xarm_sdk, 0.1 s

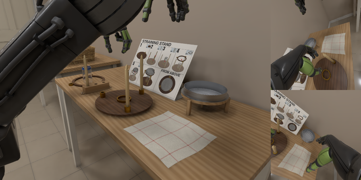R 518 -172 395, 0 0 -100, 100 0 0, 96, tips 15 -12 123, 21 106 124, 4 106 125, -13 107 122, -28 104 102. L 489 47 277, 1 -3 -100, -64 77 -3, 42, tips 15 -18 124, 24 -76 125, 6 -75 125, -10 -40 66, -21 -39 60. Base. Camera 133 -587 395, 53 76 -38, 82 -58 -1
right.set_servo_cartesian([518.0, -172.1, 395.1, -179.9, 0.0, 90.0])
right.set_gripper_position(850)
right.move_thumb(14.9, -11.9, 123.1)
right.move_index(21.1, 105.6, 124.2)
right.move_middle(3.9, 106.2, 125.3)
right.move_ring(-12.6, 106.7, 121.6)
right.move_little(-28.2, 104.3, 102.2)
left.set_servo_cartesian([489.5, 47.2, 277.1, -178.3, -0.3, -140.3])
left.set_gripper_position(376)
left.move_thumb(14.8, -18.1, 124.3)
left.move_index(24.3, -75.6, 125.2)
left.move_middle(5.9, -75.4, 125.2)
left.move_ring(-9.7, -40.3, 66.0)
left.move_little(-21.0, -38.9, 59.8)
base.move(0.0, 0.0, 0.0)

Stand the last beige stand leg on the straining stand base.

right.set_servo_cartesian([518.2, -171.2, 395.1, -180.0, 0.1, 90.0])
left.set_servo_cartesian([484.3, 89.9, 275.9, -178.7, -0.2, -140.3])
left.set_gripper_position(371)
left.move_thumb(14.9, -17.7, 124.4)
left.move_index(24.2, -74.8, 125.7)
left.move_little(-20.9, -39.0, 59.3)
